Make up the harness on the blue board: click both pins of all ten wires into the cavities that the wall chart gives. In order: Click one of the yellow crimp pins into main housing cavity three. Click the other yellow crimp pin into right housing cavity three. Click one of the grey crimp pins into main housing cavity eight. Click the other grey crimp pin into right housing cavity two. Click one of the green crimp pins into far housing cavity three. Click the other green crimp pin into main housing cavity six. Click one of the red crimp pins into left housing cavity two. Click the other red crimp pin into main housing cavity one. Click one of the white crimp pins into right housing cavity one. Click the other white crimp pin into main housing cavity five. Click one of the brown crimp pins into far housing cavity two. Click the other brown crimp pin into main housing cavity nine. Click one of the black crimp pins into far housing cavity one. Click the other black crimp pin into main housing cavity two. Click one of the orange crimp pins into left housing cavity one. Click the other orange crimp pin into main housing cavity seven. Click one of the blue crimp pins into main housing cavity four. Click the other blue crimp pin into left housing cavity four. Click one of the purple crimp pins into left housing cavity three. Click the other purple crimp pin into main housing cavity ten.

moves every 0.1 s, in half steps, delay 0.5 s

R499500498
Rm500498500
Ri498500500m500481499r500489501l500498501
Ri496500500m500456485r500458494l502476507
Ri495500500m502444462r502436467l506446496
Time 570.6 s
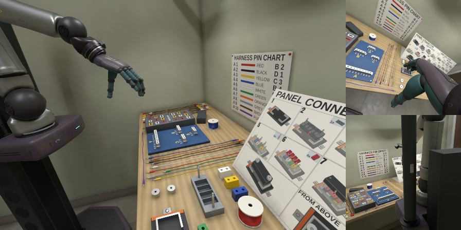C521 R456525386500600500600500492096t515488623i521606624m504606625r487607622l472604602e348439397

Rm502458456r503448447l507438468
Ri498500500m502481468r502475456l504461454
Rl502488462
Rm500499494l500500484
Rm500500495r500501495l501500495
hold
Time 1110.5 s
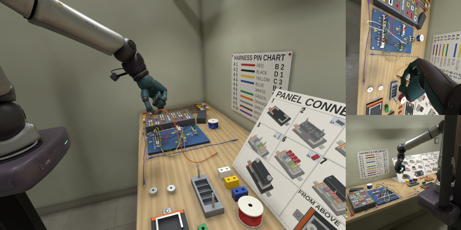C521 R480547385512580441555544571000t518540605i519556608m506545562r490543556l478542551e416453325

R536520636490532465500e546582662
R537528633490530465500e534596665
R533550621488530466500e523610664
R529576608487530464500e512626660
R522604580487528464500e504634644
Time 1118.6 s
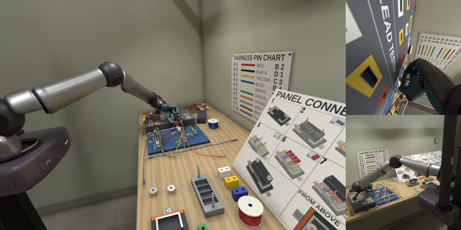C521 R496587448515557419598499518000t517541605i518557608m506545563r490543556l478542551e437509411

hold
hold
R491504500
R493504499
R492506497
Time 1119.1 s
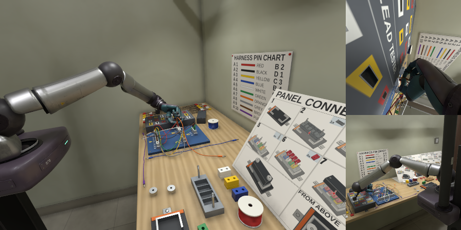C521 R495587448515557419598499518000t517541605i518557609m506545563r490543556l478542551e436509411

hold
hold
R493506499
Re504510498
hold
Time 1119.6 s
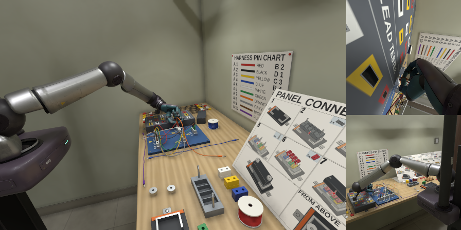C521 R495587448515557419598499518000t517541605i518558609m506545563r490543556l478542551e436509411

hold
hold
R493504499
hold
hold
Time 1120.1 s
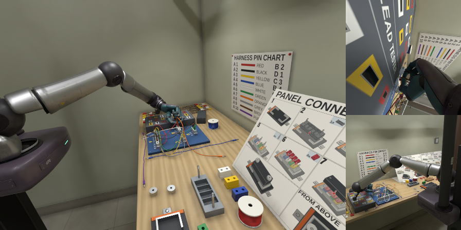C521 R495587448515557420598499518000t517541605i518558609m506545563r490543556l478542551e437509411

R495500498t503507496i502490494
R497496499t501500500i500499500
R501486497504500503500t500498500i500502500
R506478495505500502500t499496500i499504500
R511472490508500503500t499495500i499504499
R510474489508500503500i500502500
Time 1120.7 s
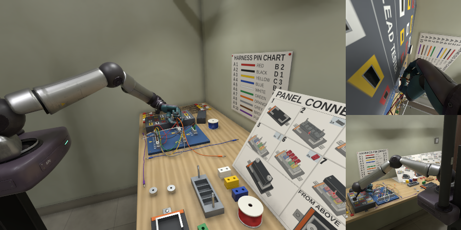C521 R495588448515557420598499518000t517541605i518558609m506545563r490543556l478542551e437510410

R507482492507500501500
Rt500499500m500499502r500499501l500499501
R499494498t500498500m500499505r500499502l501497503
Rt501504501i501494499m500498511r500497510l501497509
R498498496t501504501
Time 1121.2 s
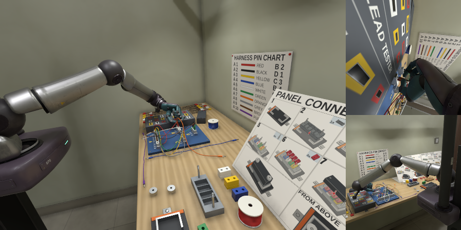C521 R496585448515559421598500518001t517538606i518561609m506545563r490543556l478542551e438507409

R498500496i500494499
Rt500501500i500495500
Ri501495500
Rt500501500i501495500
Rt500503500i501495499
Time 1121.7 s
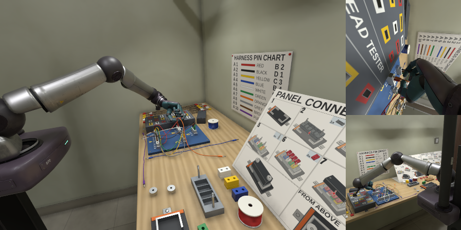C521 R497583447514562423598500518002t517535606i518561609m506544568r490541559l479540554e439505407

Rt500504500i501495498
Rt500501499i500498499
Rt501506496i501493495m500500499r500500499l500500499
Rt502511493i502488492m500500497r500500497l500500497
Rt502516490i503485489l501500497
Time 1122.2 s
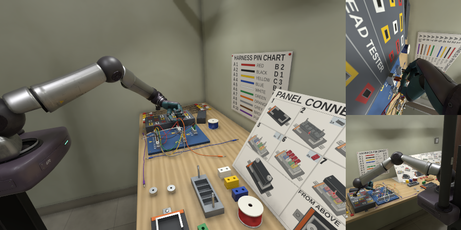C521 R497584447514562423598500518000t518538607i519553608m506543574r490540566l479539560e439505407

Rt502516490i503485489m500500497r500500497
Rt502518488i504484488m500500497r500500497l501501498
R499502498m500500497l500500498
R497508499m500500497r500500497l500500498
R496514497m500500497r500500497l500500498
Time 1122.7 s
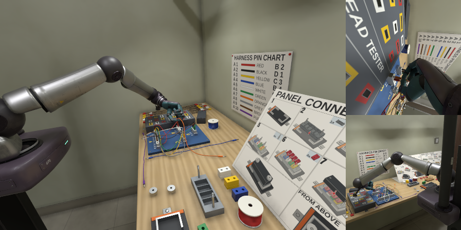C521 R497584447514562423598500518000t518540606i519551608m506543573r490540565l479539559e439505407

R495520498m500500497l500501498
R492528497m500500497r500501498l500501498
R489530496m500500497r500501498l500501498
R488534494m500501498
R488534494r500501499l500501499
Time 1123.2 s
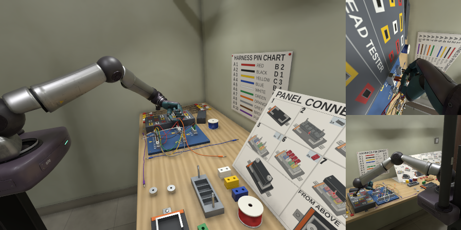C521 R497584447514562423598500518000t518540606i519550607m507543568r490540560l479539555e439505407

R488532494m500501499l500501499
Rm500501499r499502499
R491524500
R494524501
R497524499
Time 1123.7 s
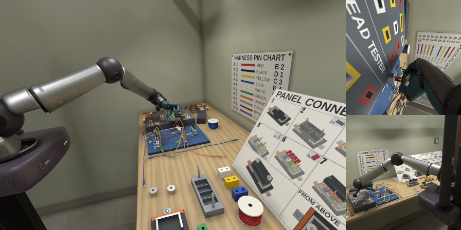C521 R497584447515562423598498518000t518541605i520550606m507543564r490541557l478541552e438506407

hold
R499524498
hold
hold
hold
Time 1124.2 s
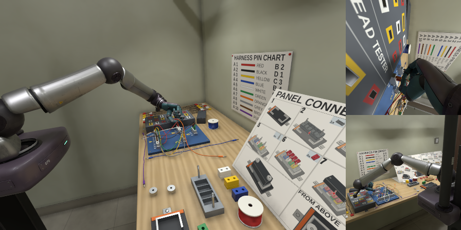C521 R497585447515562423598498518000t518541605i520550606m507545563r490543556l478542551e438506408

hold
R495508498
R495494498t502517489
R495492498t501512493i502490493m500500502r500499502l500499501
Rt500501498i500502499m500499504r500499503l501499503
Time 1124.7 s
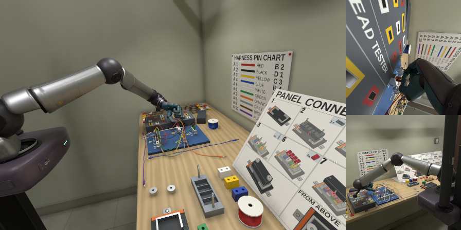C521 R497585447515562423598498518000t518541605i520550606m507545563r490543556l478542551e438506408

R496494497t500493500i499510501m500499509r500498508l501497506
Rt499491501i498512501m500499506r500499505l501498507
Rt499491501i498511501
Rt500496501i499505500m500500502r500500502
Rt500499500i500501500r500500502l500500501
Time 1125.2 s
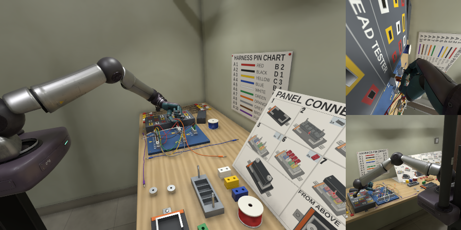C521 R497585447514562423598500518000t518541606i519550607m507545563r490543556l478542551e438505407

Rt500501500i500498500m500500504
R498496501t500501500m499500502r500500502e503508501
R497492508m499500502e500510504
R494484516
R493472523m500500501
